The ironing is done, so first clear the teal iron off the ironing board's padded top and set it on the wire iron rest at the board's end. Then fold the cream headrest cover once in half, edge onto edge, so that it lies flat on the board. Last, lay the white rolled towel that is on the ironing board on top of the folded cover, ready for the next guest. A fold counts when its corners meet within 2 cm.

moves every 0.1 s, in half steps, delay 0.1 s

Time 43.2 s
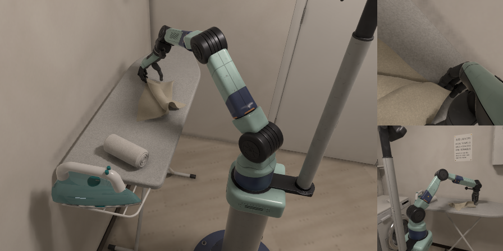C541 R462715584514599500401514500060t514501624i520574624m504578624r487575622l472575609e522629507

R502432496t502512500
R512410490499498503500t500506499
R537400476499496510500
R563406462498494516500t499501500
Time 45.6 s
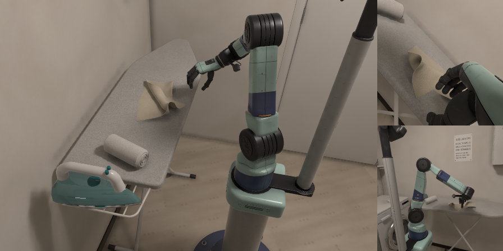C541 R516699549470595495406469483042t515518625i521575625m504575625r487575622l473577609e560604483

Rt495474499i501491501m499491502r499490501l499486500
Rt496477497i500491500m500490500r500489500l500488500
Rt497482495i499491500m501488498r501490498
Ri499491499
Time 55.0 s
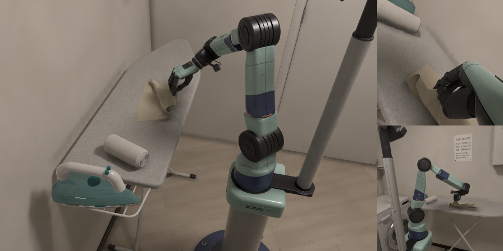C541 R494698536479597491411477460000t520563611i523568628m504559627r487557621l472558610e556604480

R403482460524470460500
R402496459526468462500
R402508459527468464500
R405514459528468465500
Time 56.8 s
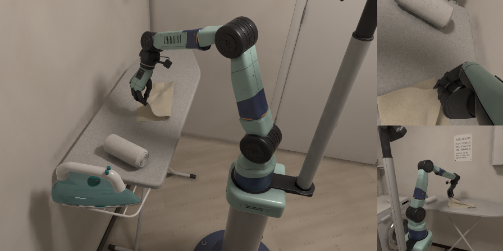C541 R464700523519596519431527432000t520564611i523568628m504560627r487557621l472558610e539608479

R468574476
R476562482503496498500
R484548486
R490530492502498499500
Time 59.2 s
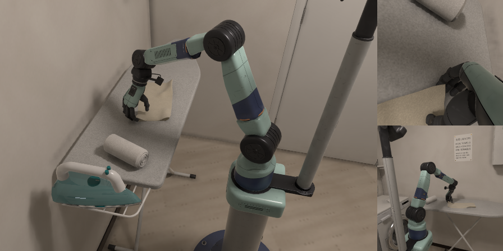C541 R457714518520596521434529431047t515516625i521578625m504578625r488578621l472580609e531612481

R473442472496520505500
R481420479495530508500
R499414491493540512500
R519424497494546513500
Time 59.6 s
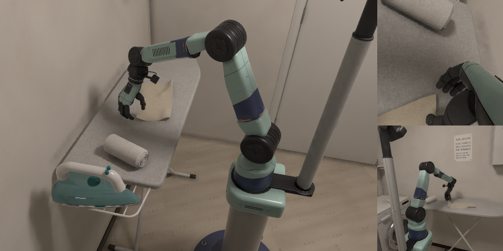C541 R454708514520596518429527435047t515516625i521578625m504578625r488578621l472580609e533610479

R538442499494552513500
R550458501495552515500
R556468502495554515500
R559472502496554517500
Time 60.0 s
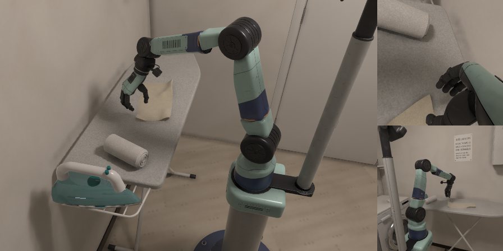C541 R456699513518598512415521451047t515516625i521578625m504578625r488578621l472580609e543606473

R560474504498554516500
R560474504498554516500
R560474504497552514500
R560476501497552514500
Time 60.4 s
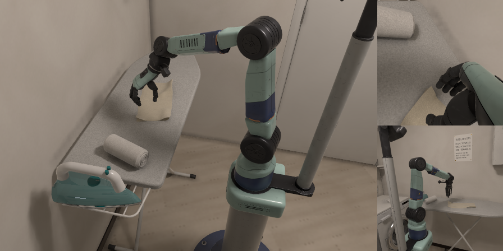C541 R466694513511599505403512480047t515516625i521578625m504578625r488578621l472580609e556602467

R559476502497552514500
R556478502497548514500
R549480502499542513500
R540484503498536511500
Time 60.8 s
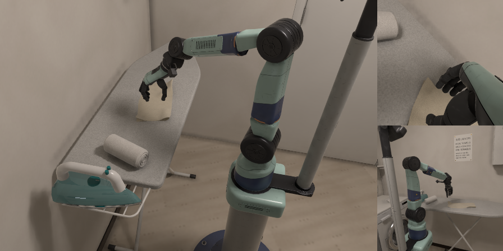C541 R473691514506600501400505503047t515516625i521578625m504578625r488578621l472580609e569601461

R530488502500526507500
R517492501
hold
hold
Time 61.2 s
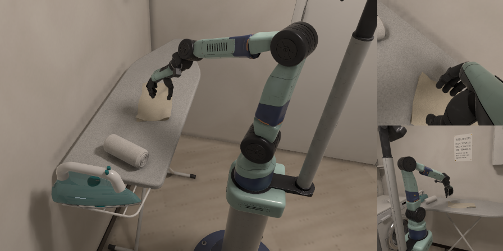C541 R480688514500600500402500522047t515516625i521578625m504578625r488578621l472580609e577601457

hold
hold
R498504523499500498500t500494500i500507500m500507500r500507500l500507500
R493508548498498497500t500492500i500508500m500508500r500508500l501505501
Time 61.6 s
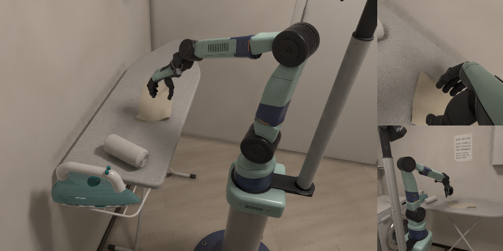C541 R480688514500600500403500523047t515516625i521578625m504578625r488578621l472580609e578601456

R487512580498496494500
R484516604498494494500l500502500
R480518625499492491500
R479520637499490491500
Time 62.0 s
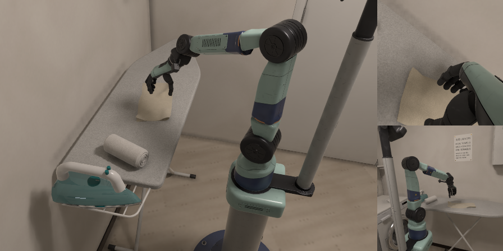C541 R478690525503600499402503521063t515508625i521586625m504586625r488586621l473587609e570601460

R477522646499490491500
R477524648499490491500
R477524648499490491500
R478524650499490491500
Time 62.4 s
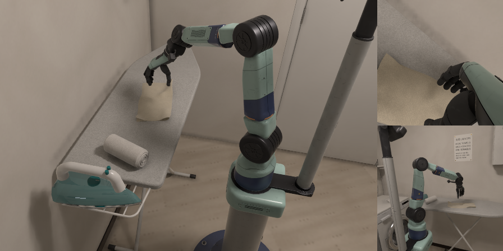C541 R475692543507600499402507517063t515508625i521586625m504586625r488586621l473588609e552603472

R478524650499490491500e406560609
R478524647498490489500
R479522640499492491500
R480520627499492491500
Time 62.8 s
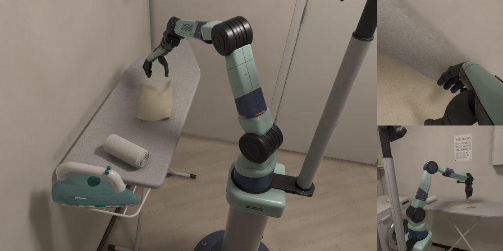C541 R471696568513599498401513511063t515508625i521586625m504586625r488586621l473588609e538611488

R484518608500494493500
R487516587500494493500
R492510558
hold
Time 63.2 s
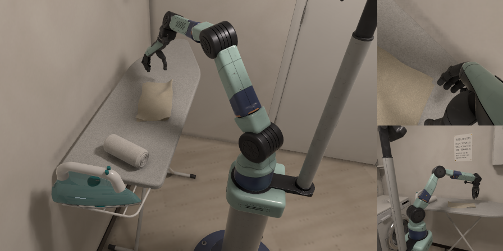C541 R469698584517599498402517507063t515508625i521586625m504586625r488586621l473588609e529622502

hold
hold
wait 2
R491512489499498503500
R479524475500496504500
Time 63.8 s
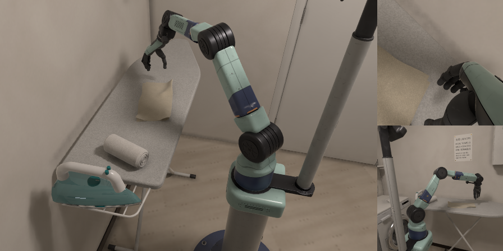C541 R468699587518598499402518507063t515508625i521586625m504586625r488586621l473588609e528625506

R466540458502494506500
R460552450502494506500
R465562453500494504500
R473566465500496504500
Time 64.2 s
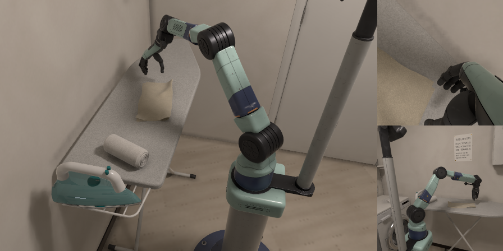C541 R464703582515599499401515505063t515508625i521586625m504586625r488586621l473588609e527624504

R484560479
R491548489
R497530495
hold
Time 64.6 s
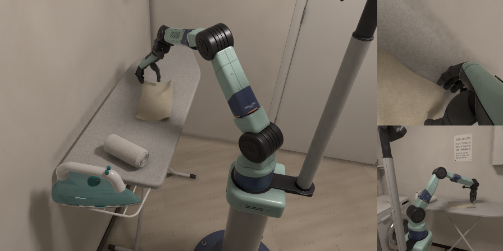C541 R461712578514599500401514503063t515508625i521586625m504586625r488586621l473588609e526624504

hold
hold
hold
hold
R500504500
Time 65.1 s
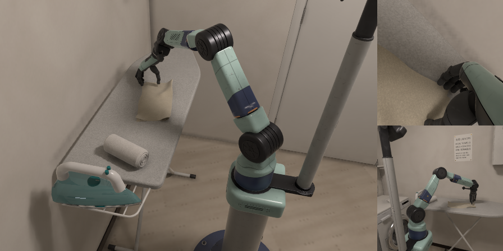C541 R461714578513599500401513503063t515508625i521586625m504586625r488586621l473588609e526625504

R500508500
R500512500
R500512500
R500514500
R500514500
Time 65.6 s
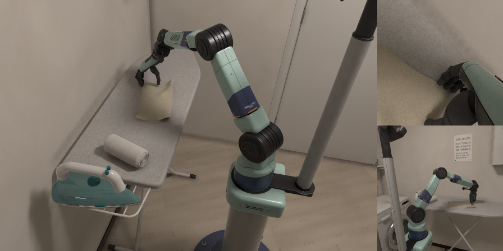C541 R461715578513599500401513503063t515508625i521586625m504586625r488586621l473588609e526625504

R500500500
Rm499501501
hold
hold
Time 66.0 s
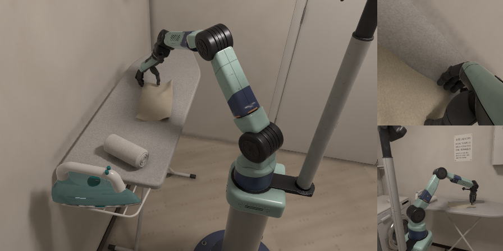C541 R461716578513599500401513503062t515508625i521585625m504585624r488586621l473588609e526625505

Rm500501501
hold
Rm500501501
R501502502m500502501
R501504502
R502504503
R504504507
R507504510m499502500
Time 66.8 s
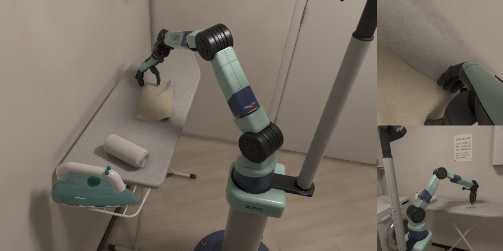C541 R461715578513599500401513503063t515508625i521586625m504585626r488586621l473588609e526625505

R509502513
R510502515
R510504515
R508504512
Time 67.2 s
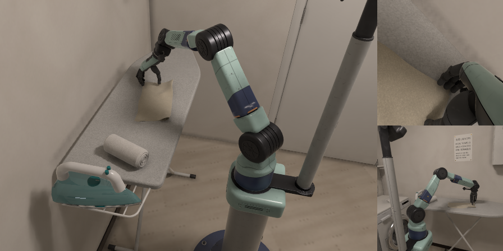C541 R462715580513599500401513503064t515508625i521586625m504587625r488586621l473588609e526625505

hold
Rm499499500
hold
hold
Rm500499500
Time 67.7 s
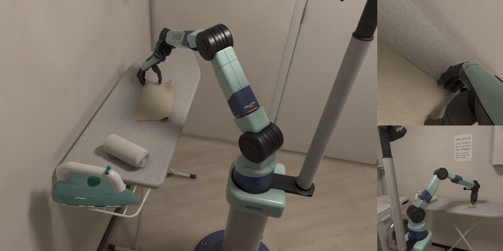C541 R462716581513599500401513502064t515508625i521586625m504587625r488586621l473588609e526626506

R500496500500500500500
R501484502499500498500m500498500
R506466501
R514444500
R532432498499502498500m500501500
R565440498m500501500
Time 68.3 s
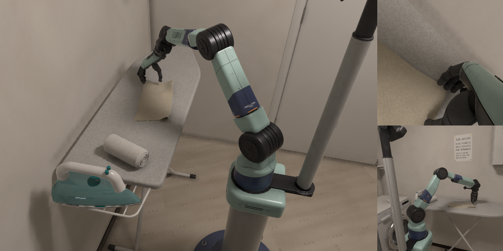C541 R463712581513599500401513502063t515508625i521586625m504585625r488586621l473588609e527625506

R597456495
R620474494499500498500
R629488493
R624506493
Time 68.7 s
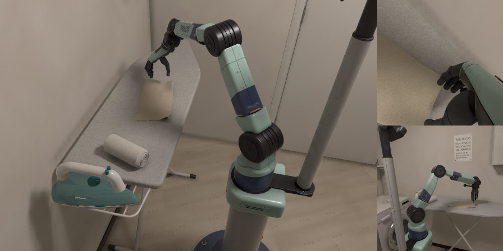C541 R474704581514599499401514503063t515508625i521586625m504586625r488586621l473588609e534619502

R611524495
R579544497
R548556497
R522554498
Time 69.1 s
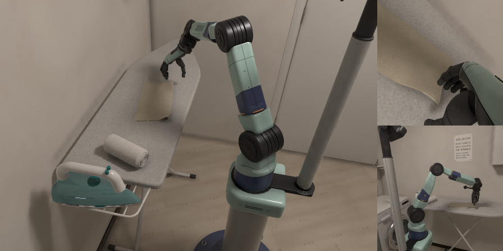C541 R492706580514599499401514503063t515508625i521586625m504586625r488586621l473588609e541615500

R509544499
hold
hold
hold
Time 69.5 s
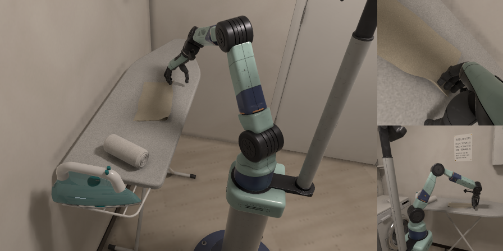C541 R494713580514599499401515503063t515508625i521586625m504586625r488586621l473588609e541616502

R500502500
hold
hold
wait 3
R500504500
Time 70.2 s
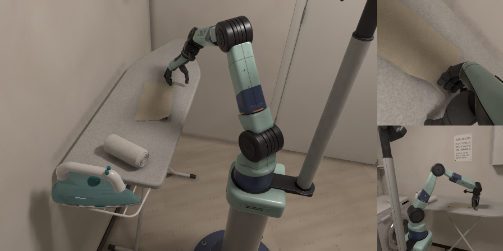C541 R494714580515599499401515503063t515508625i521586625m504586625r488586621l473588609e541616503

R500506500
R500510500
R500510500
R500510500
R500510500
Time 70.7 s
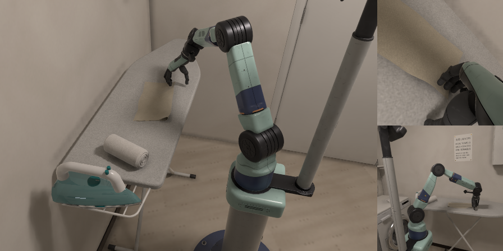C541 R494715580515599499401515503063t515508625i521586625m504586625r488586621l473588609e541616503

R500512500
R500500500
hold
Rm501501501
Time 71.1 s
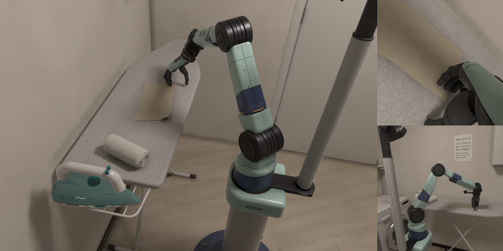C541 R494715580514599499401514503062t515508625i521585625m504585625r488586621l473588609e541617503

hold
hold
Ri499501501m500501501
R502500499
R500484496500498500500m500502501
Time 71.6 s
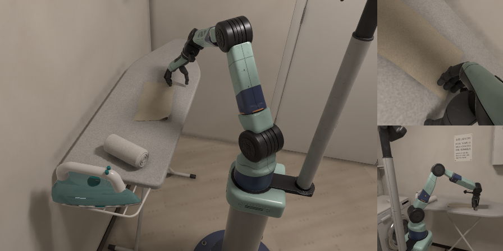C541 R494715580514599499401514503063t515508625i521585625m504585625r488586621l473588609e541616503

R500466488500494500500
R496446472500490500500m500501500
R495434451500488500500i501500499
R494442421500490500500m500499499
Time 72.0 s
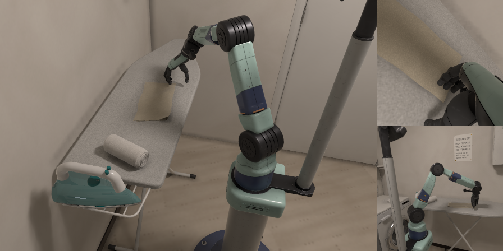C541 R494710578514599500401514500064t515508625i520586626m504587626r488586621l473588609e542615501

R494458392500492500500
R494474373
R494486361
R494492358
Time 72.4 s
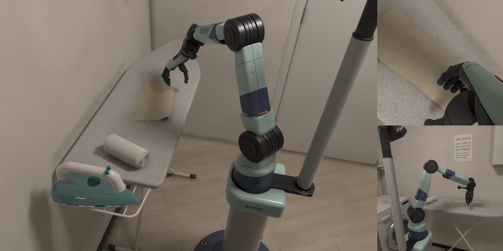C541 R493704563514599501401514496063t515508625i521586625m504586625r488586621l473588609e547609490

R493496357
R493496357
R494498358
R494510366
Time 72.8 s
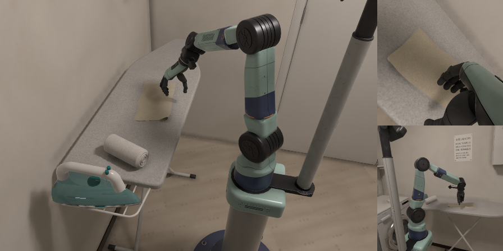C541 R493703542514599501401514496063t515508625i521586625m504586625r488586621l473588609e555603476

R495528377
R496548405
R495558434
R496556460500500500500
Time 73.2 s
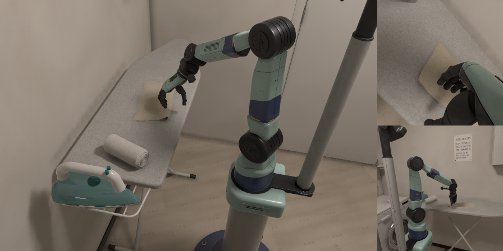C541 R492707524514599501401514496063t515508625i521586625m504586625r488586621l473588609e563601467

R498546478
R498530489
hold
hold
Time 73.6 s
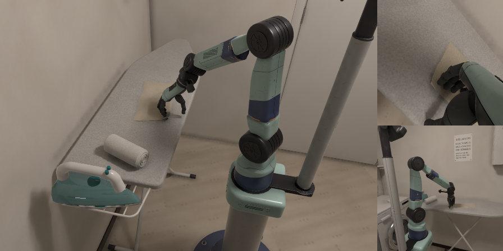C541 R492714520514599501401514496063t515508625i521586625m504586625r488586621l473588609e562601467

R500502500
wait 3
R500502500i499499501
R500504500
R500508500
R500510500
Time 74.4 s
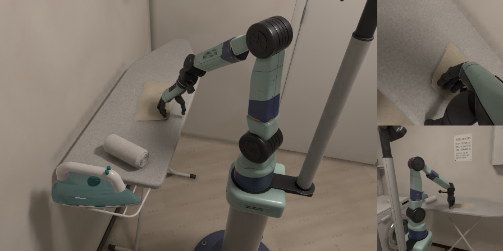C541 R492714520514599501401514496063t515508625i520585626m504586625r488586621l473588609e561601468

R500510500
R500510500i501501499
R500500500
Ri501502499
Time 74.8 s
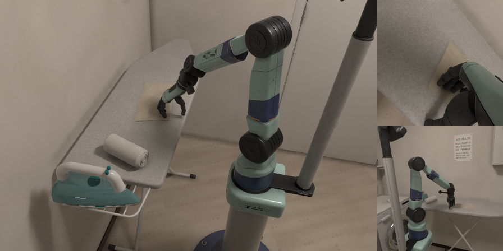C541 R491715520514599501401514496062t515508625i521584625m504585625r488586621l473588609e561602468

hold
Ri501502500
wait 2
R500498500t500499500i500503500m500502500r500502500l500501500
R500482496500496500500t500487500i499516500m500514500r500514500l499511496
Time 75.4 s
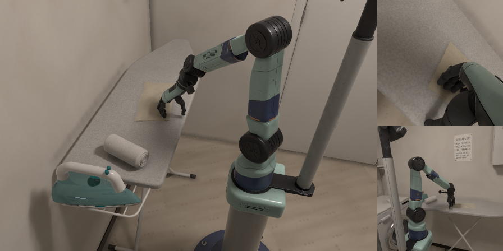C541 R492715520514599501401514496063t515508625i522586625m504586625r488586621l473588609e561602468

R496462491499492503500t500480498i499523498m500521500r500519500l500515494
R490434480500486504500i499519497m500517500
R482416471499480506500i500506498r500508500l500507496
R468408454499470506500i500499501
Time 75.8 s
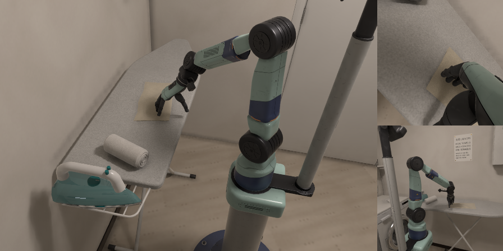C541 R491710519513599501401513492096t515489623i521609623m504606625r488605621l473602604e563601466

R456412436497462507500i500497501
R443428420497456507500
R437446410497452507500
R431460404496450505500
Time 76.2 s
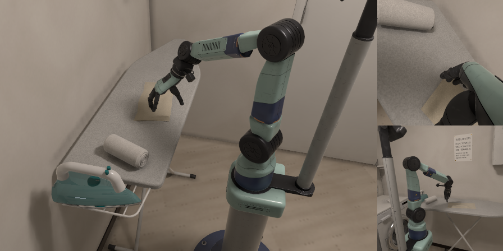C541 R484697509509600502404510473096t515488623i521603625m504606625r488607622l473602603e568601462

R429468401496450505500
R426472400496450505500
R426474400496450505500
R426474400495450508500
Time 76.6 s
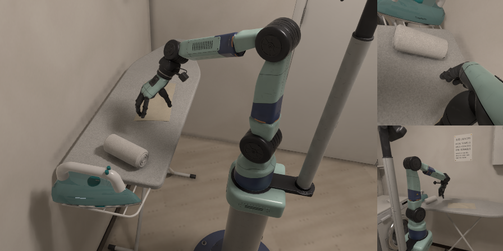C541 R474692495506600503414507449096t515488623i521602625m504606625r488607622l473602603e567601463

R428478399495450508500
R427486395494450506500
R427496390496452505500
R429510394496456505500
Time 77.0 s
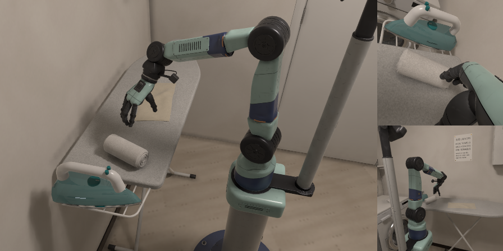C541 R463689480502600502430503429096t515488623i521602625m504606625r488607622l473603603e561601465

R437518403498462504500
R450524418497470502500
R460524435497476502500
R475518457
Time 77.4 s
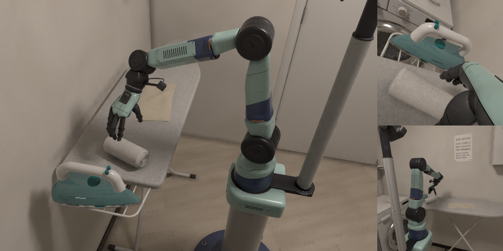C541 R454691465501600501445501417096t515488623i521603625m504606625r488607622l473603603e552603468

hold
hold
hold
hold
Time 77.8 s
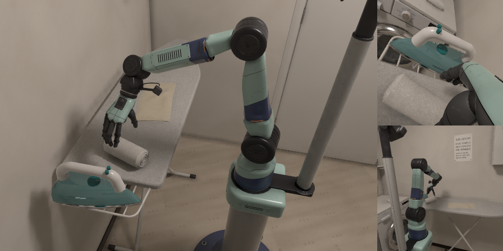C541 R452693461500600500449500414096t515488623i521603625m504606625r488607622l472603603e548604469

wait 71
R495514496
R490530492
R488552489
R488568489
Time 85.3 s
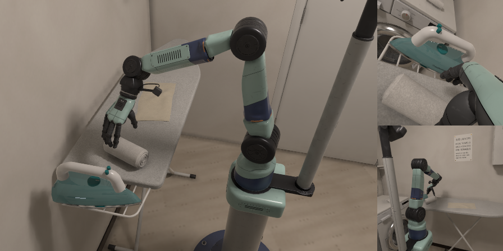C541 R451694461500600500449500414096t515488623i521604625m504606625r488607622l472603603e547604469

R492572491
R494572494
R496558498
R499546498
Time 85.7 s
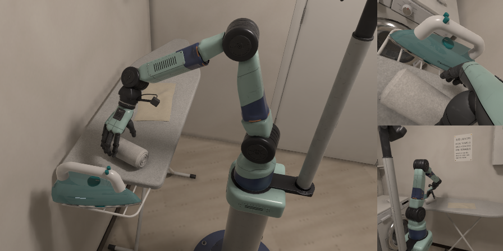C541 R450704459500600500449500414096t515488623i521604625m504606625r488607622l472603603e542606471

R500530500
R500516500
hold
hold
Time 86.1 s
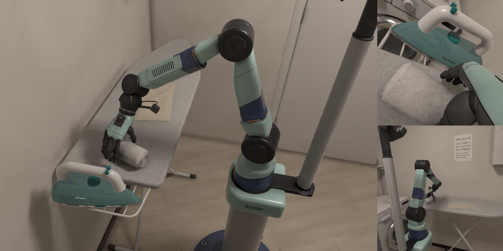C541 R449710459500600500449500414096t515488623i521604625m504606625r488607622l472603603e539607472

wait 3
R500502500t500504502i500498501m500498500r500498500l500498501
R500504500t500518502i500488501m500488500r500488500l500490505
Rt500517502l500490505
R500506500t500511500i500490499m500489499r500489500l500489504
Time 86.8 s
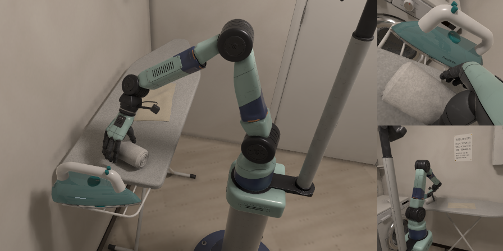C541 R449711459500600500449500414094t515492624i521599626m504603626r488603622l473599605e539607472

Rt500494499i500492499m500488500r500489500l500489502
R500506500t500487498i500490500m500488500r500488500l500488501
Ri500488500m500488500r500489500l500489500
Ri500502500m500488500r500488500l500496500
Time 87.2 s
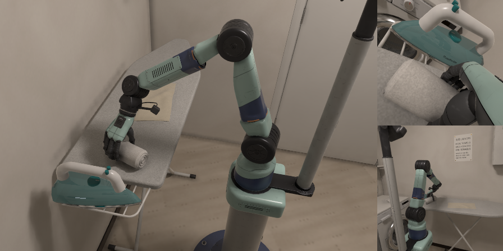C541 R449711459500600500449500414076t514495625i521586625m504586625r488587622l473583609e539607473

Rt501517503i500495500m500499500r500497500l500502500
Rt501537502i500487498m500497499
Rt503553495i500474495m500492497r500495499l500501500
Rt501546494m500486496r500490498l500499500
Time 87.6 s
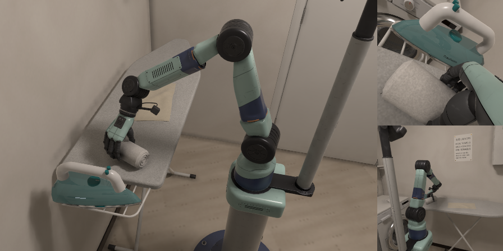C541 R449712459500600500449500414066t516499626i521581626m504581625r488581622l473581609e539607473

R499498498t501543493i500476495l500498500
R500482500r501491499
R501462502t499537493r501491499
R502436511500502500500t499538490i499476494m501487497r501492499l500496500
